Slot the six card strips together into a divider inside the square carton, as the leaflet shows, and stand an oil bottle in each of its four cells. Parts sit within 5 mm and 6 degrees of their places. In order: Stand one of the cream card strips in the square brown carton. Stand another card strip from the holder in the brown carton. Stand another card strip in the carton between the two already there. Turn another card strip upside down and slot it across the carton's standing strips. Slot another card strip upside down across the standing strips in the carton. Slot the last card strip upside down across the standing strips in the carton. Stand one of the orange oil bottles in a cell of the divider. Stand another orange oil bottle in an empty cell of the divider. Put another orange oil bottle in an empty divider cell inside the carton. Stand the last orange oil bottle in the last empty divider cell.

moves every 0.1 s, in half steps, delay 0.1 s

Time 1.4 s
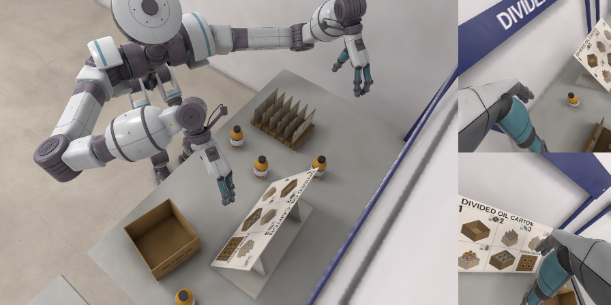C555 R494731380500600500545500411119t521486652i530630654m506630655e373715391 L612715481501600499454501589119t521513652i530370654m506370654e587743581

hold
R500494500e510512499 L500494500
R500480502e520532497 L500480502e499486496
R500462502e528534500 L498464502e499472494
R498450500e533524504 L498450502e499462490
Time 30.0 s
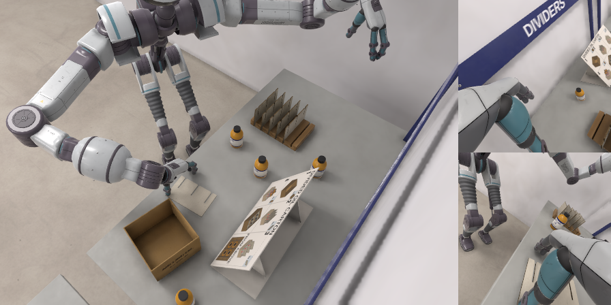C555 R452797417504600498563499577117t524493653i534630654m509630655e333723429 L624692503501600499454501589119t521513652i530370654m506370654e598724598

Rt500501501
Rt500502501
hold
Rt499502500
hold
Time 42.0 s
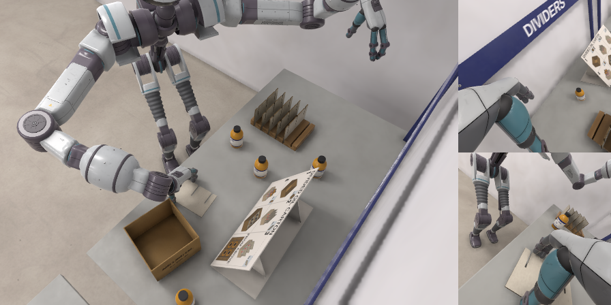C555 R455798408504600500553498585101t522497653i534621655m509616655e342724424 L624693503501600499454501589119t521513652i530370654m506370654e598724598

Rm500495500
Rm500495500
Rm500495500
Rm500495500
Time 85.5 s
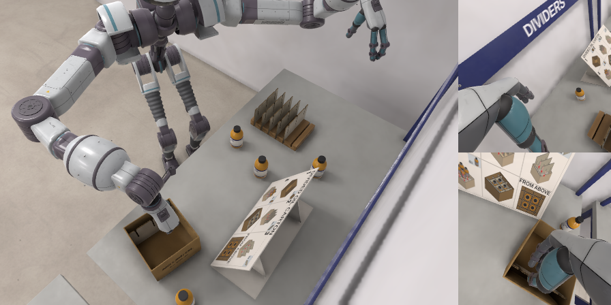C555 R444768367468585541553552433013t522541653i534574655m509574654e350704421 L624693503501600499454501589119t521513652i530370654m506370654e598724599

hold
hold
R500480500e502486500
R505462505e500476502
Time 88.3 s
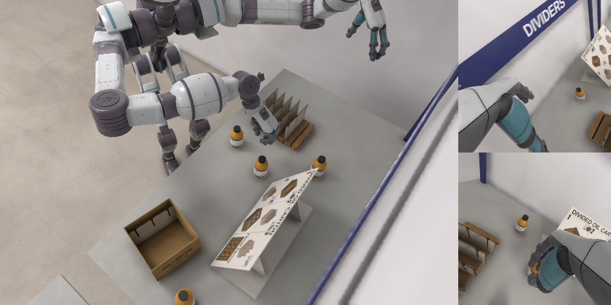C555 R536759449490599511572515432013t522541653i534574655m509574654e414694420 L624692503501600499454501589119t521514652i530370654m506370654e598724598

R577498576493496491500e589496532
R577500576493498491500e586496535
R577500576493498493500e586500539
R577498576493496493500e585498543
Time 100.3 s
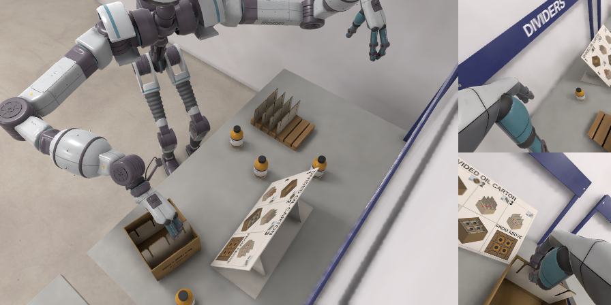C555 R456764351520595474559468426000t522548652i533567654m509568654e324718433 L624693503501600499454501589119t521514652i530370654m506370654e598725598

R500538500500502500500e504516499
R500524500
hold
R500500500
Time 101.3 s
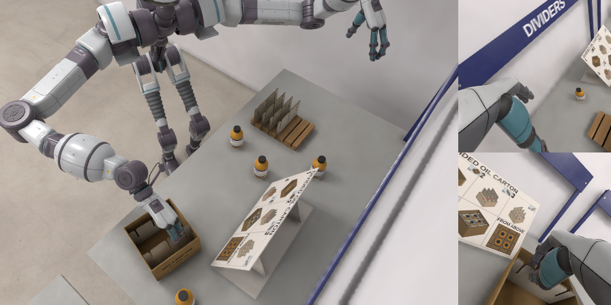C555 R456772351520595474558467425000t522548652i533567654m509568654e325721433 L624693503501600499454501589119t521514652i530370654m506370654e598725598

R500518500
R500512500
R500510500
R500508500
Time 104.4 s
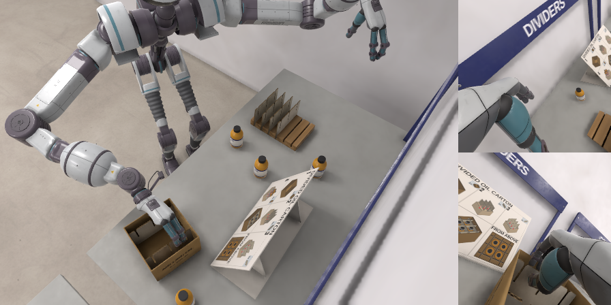C555 R457775349540575448546434440015t521540653i533576655m509576654e319740440 L624693503500600499454501589119t521514652i530370654m506370654e598725598

R509500491
R507498491
R503498494
R502498498
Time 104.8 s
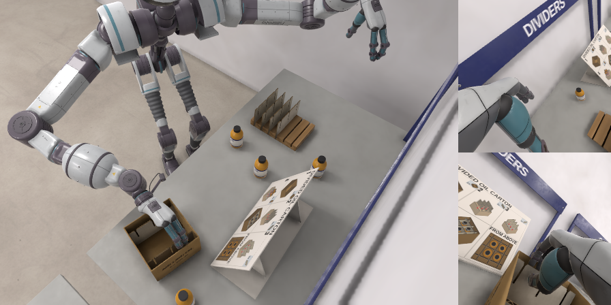C555 R459775347541575447546433441015t521540653i533576655m509576654e321741440 L624693503500600499454501589119t521514652i530370654m506370654e598725598

R502500498
hold
hold
hold
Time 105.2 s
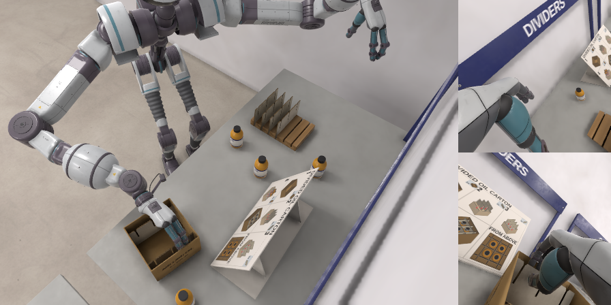C555 R459775346541575447546433441015t521540653i533576655m509576654e321742440 L624693503501600499454501589119t521514652i530370654m506370654e598725598

hold
hold
hold
hold
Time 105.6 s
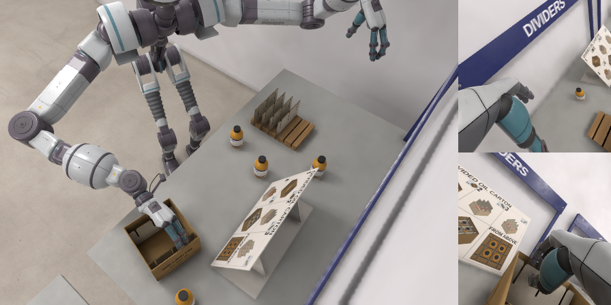C555 R459775346541574447546433441015t521540653i533576655m509576654e321742440 L624693503501600499454501589119t521514652i530370654m506370654e598725598

hold
hold
hold
hold
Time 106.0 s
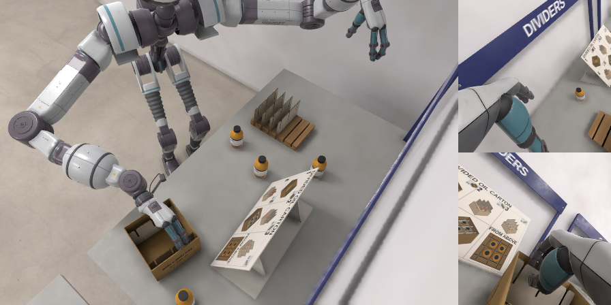C555 R459775346541574447546433441015t521540653i533576655m509576654e321742440 L624693503501600499454501589119t521514652i530370654m506370654e598725598

hold
hold
R500498500
R500496500
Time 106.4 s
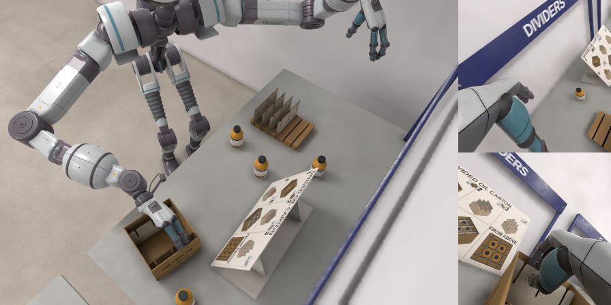C555 R459775346541574447546433441015t521540653i533576655m509576654e321742440 L624693503501600499454501589119t521514652i530370654m506370654e598725598

R498494502
hold
hold
R500498500
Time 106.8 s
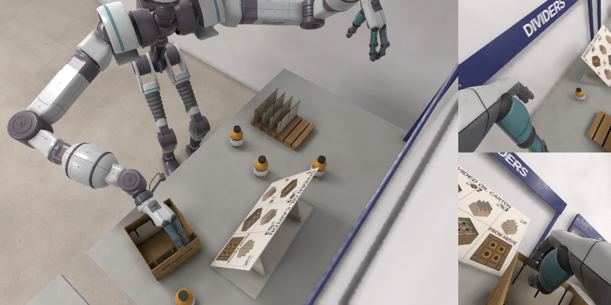C555 R459774347541574447546433441015t521540653i533576655m509576654e321741440 L624693503501600499454501589119t521514652i530370654m506370654e598725598

hold
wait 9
R500498500
R498496500
R497492505
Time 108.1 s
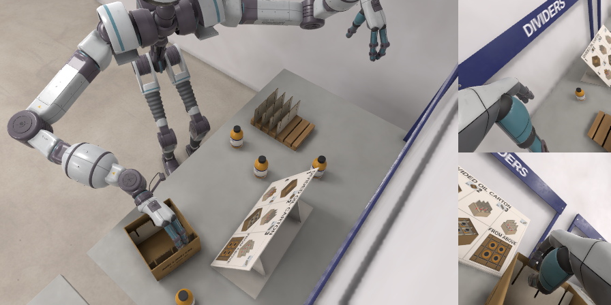C555 R459773347541574447546433441015t521540653i533576655m509576654e321741440 L624693503501600499454501589119t521514652i530370654m506370654e598725598

R495490507
R493486509
R491482511
R492478513
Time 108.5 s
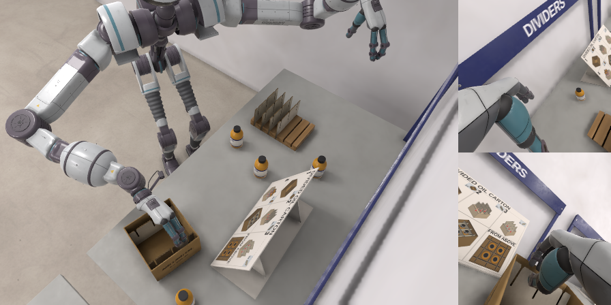C555 R458771348541574447546433441015t521540653i533576655m509576654e319740440 L624693503500600499454501589119t521514652i530370654m506370654e598725598

R491478511
R493488507
R498496502
hold
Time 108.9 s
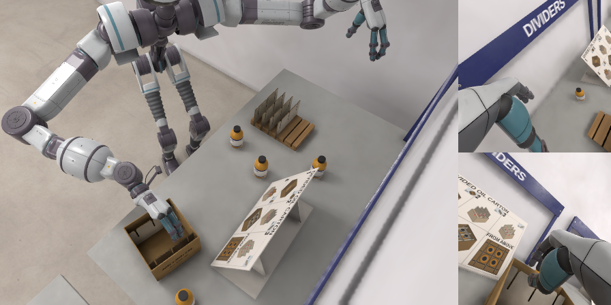C555 R456767350541574447546433441015t521540653i533576655m509576654e317737441 L624693503500600499454501589119t521514652i530370654m506370654e598725598

hold
R500478500e497482496
R503454504e495468495
R515434520505498503500
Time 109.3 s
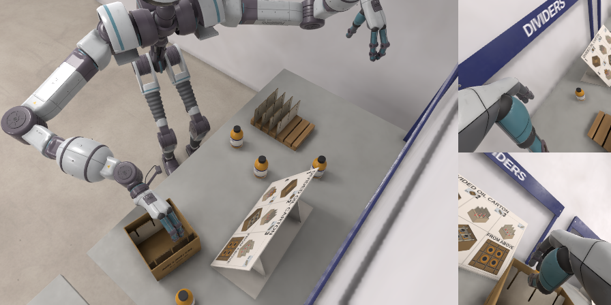C555 R456766350541574447546433441015t521540653i533576655m509576654e317736441 L624693503501600499454501589119t521514652i530370654m506370654e598725598

R532436540507496507500
R551456564509496509500
R565484580509496509500
R570498585509496509500e543496472
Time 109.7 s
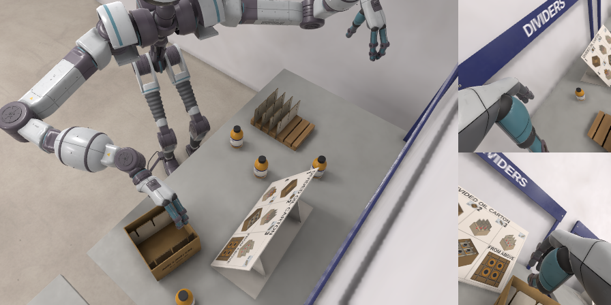C555 R462754358539578451549437440015t521540653i533576655m509576654e319729438 L624692503501600499454501589119t521514652i530370654m506370654e598724598

R568500586509496509500e546492469
R569498587509496507500e554496468
R571498587509496507500
R570496585507496509500
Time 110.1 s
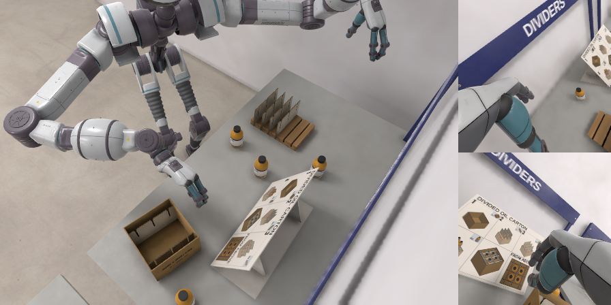C555 R477754377536583458555445437015t521540653i533576655m509576654e328728432 L624693503501600499454501589119t521514652i530370654m506370654e598725598

R571498587507496509500e574502468
R571498587509496509500e576498467
R571498587509496507500e585498470
R569500587509496509500e589502472
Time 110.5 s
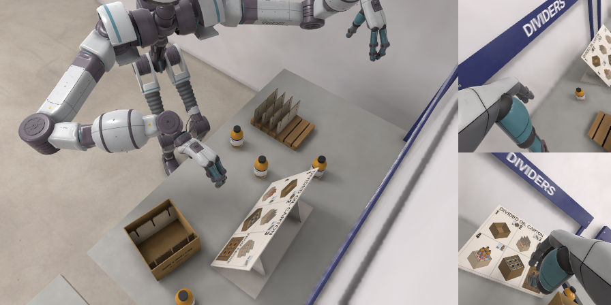C555 R493753396532587464559451436015t521540653i533576655m509576654e344729425 L624692503501600499454501589119t521514652i530370654m506370654e598724598

R568498586509496509500e595500475
R570498585509496509500e598498476
R570498585507498507500e606496481
R571500587507498507500e607498485
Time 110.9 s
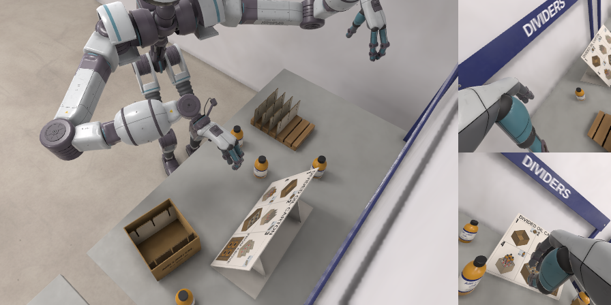C555 R508754415528591470564459435015t521540653i533576655m509576654e364729419 L624692503501600500454501589119t521514652i530370654m506370654e598724598

R571498587507496507500e610496491
R571498587509496509500e610492495
R571500587509496509500e611494501
R571498587509496509500e614498509
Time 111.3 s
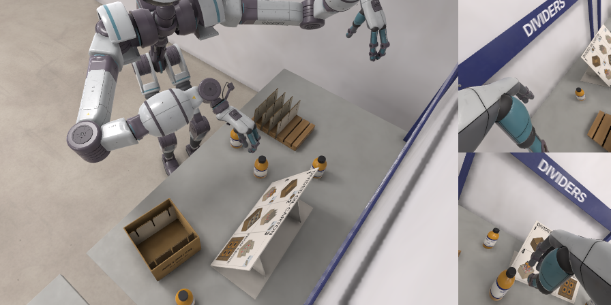C555 R523754433523594476567467434015t521540653i533576655m509576654e387729417 L624693503501600500454501589119t521514652i530370654m506370654e598725598

R570500585507496507500e611496513
R569502587507496507500e610494519
R569504587509496507500e608496525
R571504587509496509500e607498530
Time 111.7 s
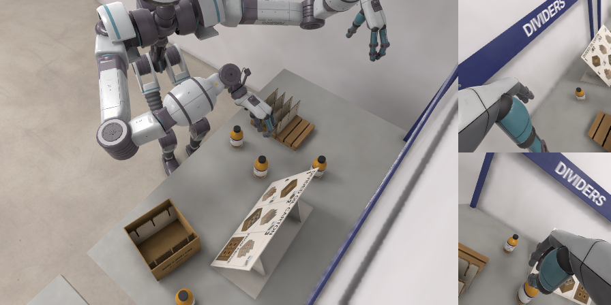C555 R538754452518597482571475434015t521540653i533576655m509576654e411728419 L624693503501600500454501589119t521514652i530370654m506370654e598724598

R570508585507496509500e606500536
R570508585507496507500e600502541
R571510587507496507500e599500545
R569512587507496507500e596502549
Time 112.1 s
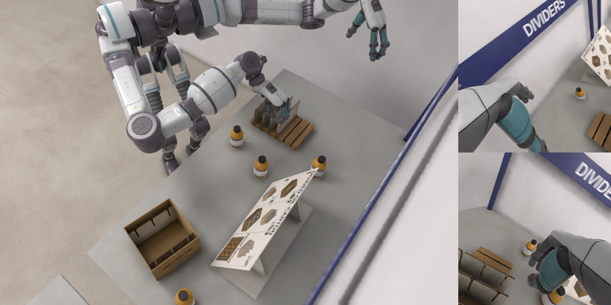C555 R553756471512599489574484435015t521540653i533576655m509576654e434727427 L624693503501600500454501589119t521514652i530370654m506370654e598724598

R569512587507496507500e589476548
R568512584507496507500e583434545
R561514576507496507500e572412543
R542524553e547428530
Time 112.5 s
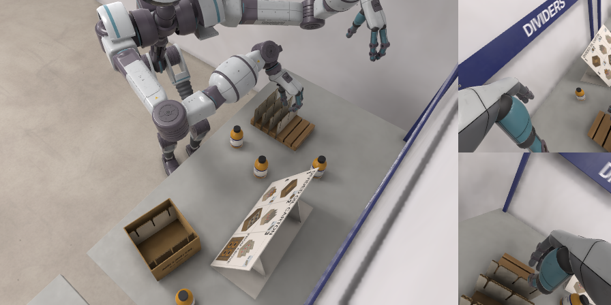C555 R567759490506600494576492436015t521540653i533576655m509576654e454721437 L624693503501600500454501589119t521514652i530370654m506370654e598724598

R520530528502498502500e520468513
R505520507
R500506500
R500500498502500498500
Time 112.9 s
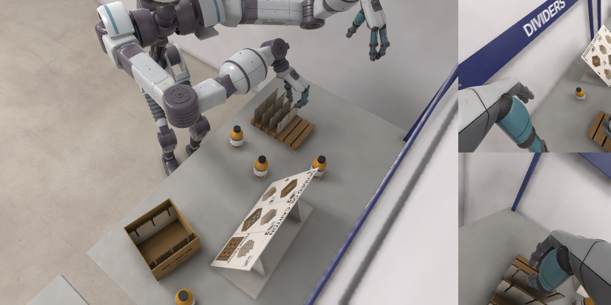C555 R573764497503600496577495437015t521540653i533576655m509576654e462712442 L624693503500600499454501589119t521514652i530370654m506370654e598725598

hold
hold
hold
hold
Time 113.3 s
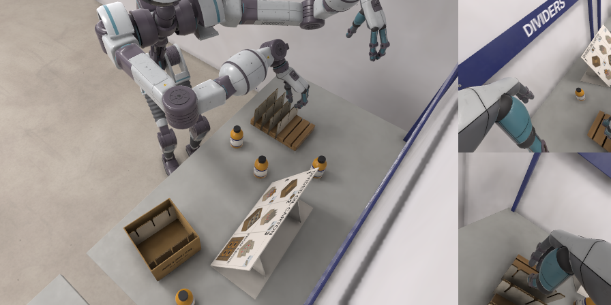C555 R573764497504600497577495437015t521540653i533576655m509576654e461713442 L624693503501600499454501589119t521514652i530370654m506370654e598725598

R504514499
R506528499
R504534499
R502530500
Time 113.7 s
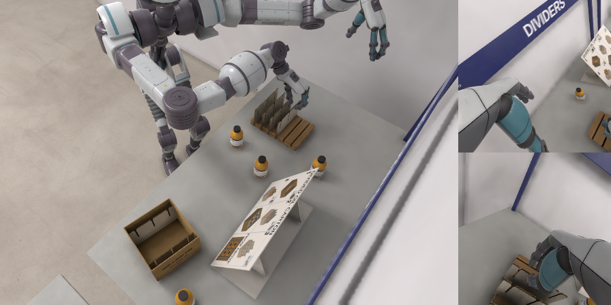C555 R574767497504600497577495437015t521540653i533576655m509576654e461714442 L624692503501600499454501589119t521514652i530370654m506370654e598725598

R500528500
R500526500e500510502
R500516498
hold
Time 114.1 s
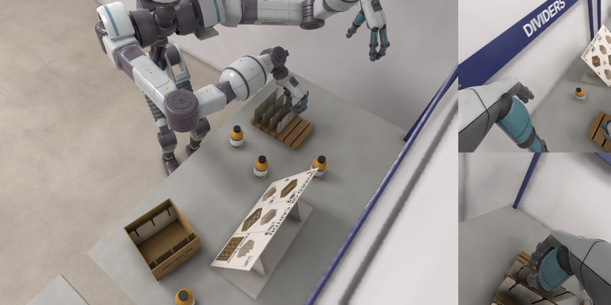C555 R574773497504600497577495437015t521540653i533576655m509576654e461718442 L624693503501600499454501589119t521514652i530370654m506370654e598725598

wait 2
Rt500502500i500497500m500498500
Rt500503500i500495500m500496500
hold
Rt500503501i500495500m500496501
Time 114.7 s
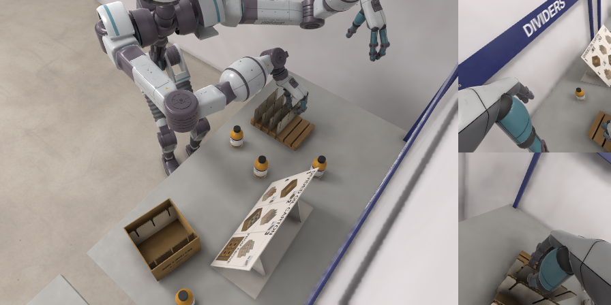C555 R574773497504600497577495437012t521542653i534574655m509574654e461718442 L624693503501600499454501589119t521514652i530370654m506370654e598724598

Rt500503501i500495500m500496501
Rt500503500i500495500m500495500
Rt500505500i500495500m500494500
Ri500499500
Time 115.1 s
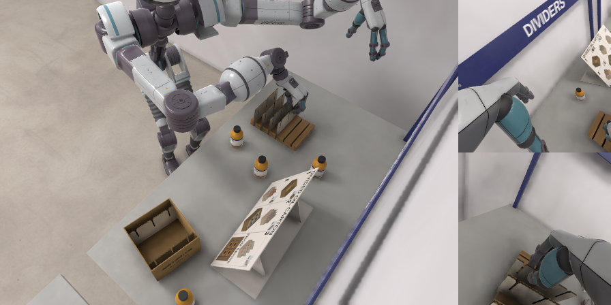C555 R574773497504600497577495437004t522545654i534568655m509569655e461718442 L624693503501600499454501589119t521514652i530370654m506370654e598724598

Rt500506498i499498499m500498499
Rt501511496i499496498m499497497
Rt501515494i498493497m499495496
hold
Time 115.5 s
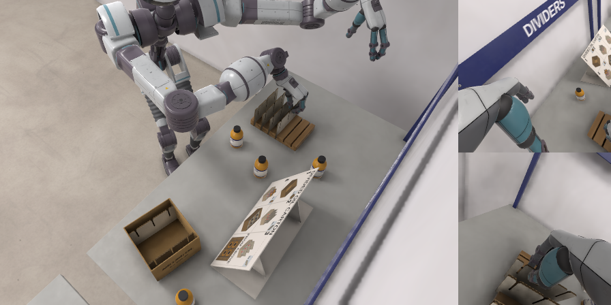C555 R574773497504600497577495437000t522546653i533567655m509567655e461718442 L624693503501600499454501589119t521514652i530370654m506370654e598724598

Ri499492497m500493497
hold
hold
Rt502513496
Rm499494497
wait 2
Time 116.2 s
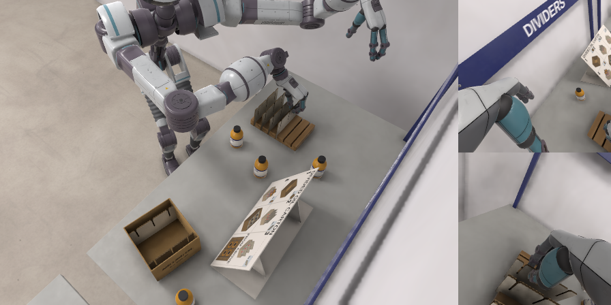C555 R574773497504600497577495437000t522547653i534566654m509567654e461718442 L624693503501600499454501589119t521514652i530370654m506370654e598724598

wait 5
R500484502
R498466502
R498450500e502472500
R498444498e502464500
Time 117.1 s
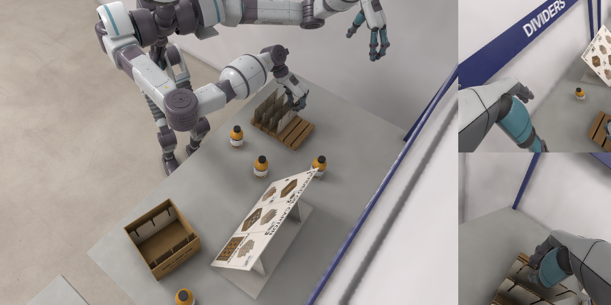C555 R574769497504600497577495437000t522547653i534566654m509567654e461717442 L624693503500600499454501589119t521514652i530370654m506370654e598724598

R500448500e500468498
R500460500
R500478500
hold
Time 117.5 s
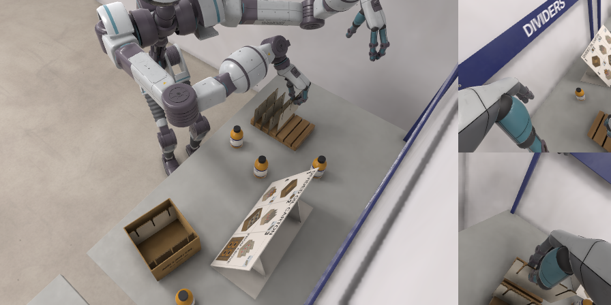C555 R574759497504600497577495437000t522547653i534566654m509567654e461710442 L624693503501600499454501589119t521514652i530370654m506370654e598725598

hold
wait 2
R500476500
R502452500e503464504
R502424498e499416504
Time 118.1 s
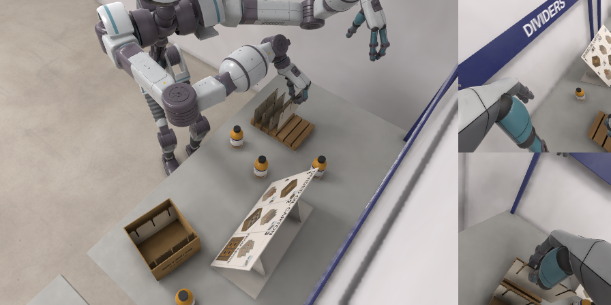C555 R574757497504600497577495437000t522547653i534566654m509567654e461709442 L624693503500600499454501589119t521514652i530370654m506370654e598725598

R495410495e488382502
R476416473e464394489
R455436450e441434470
R437466426e422480450
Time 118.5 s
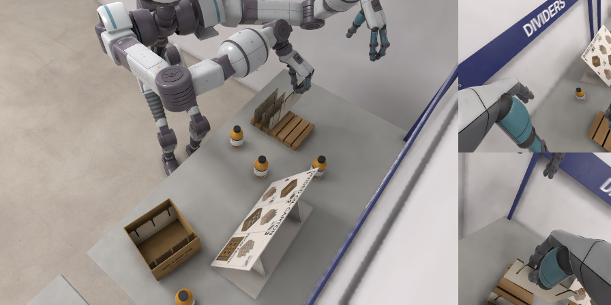C555 R572740495504600496577494437000t522547653i534566654m509567654e458689442 L624693503500600499454501589119t521514652i530370654m506370654e598725598

R428492417e411500444
R427500413
R426500415
R426500417e403508455
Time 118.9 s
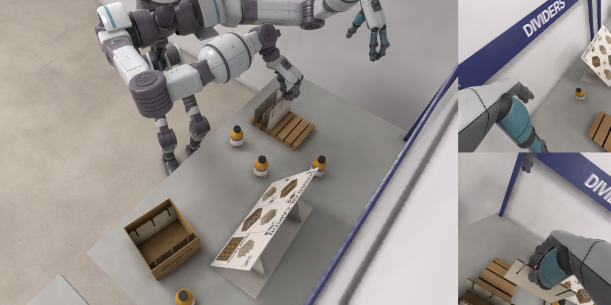C555 R556736476505600497577494437000t522547653i534566654m509567654e434688428 L624693503500600499454501589119t521514652i530370654m506370654e598725598

R426500417500502502500e405522458
R426500417e404530463
R428504415e401526467
R430500415e402514475
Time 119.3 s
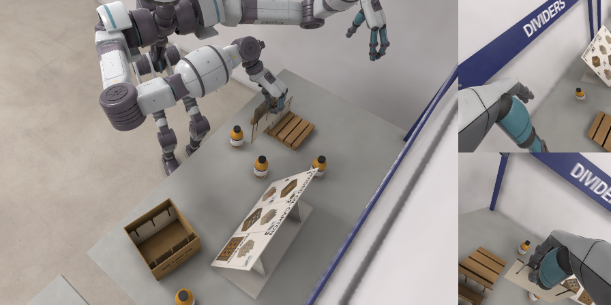C555 R542735461504600497577495436000t522547653i534566654m509567654e418692421 L624693503500600499454501589119t521514652i530370654m506370654e598725598

R426500417e398514480
R426500417498500500500e395510484
R426500417
R428500417
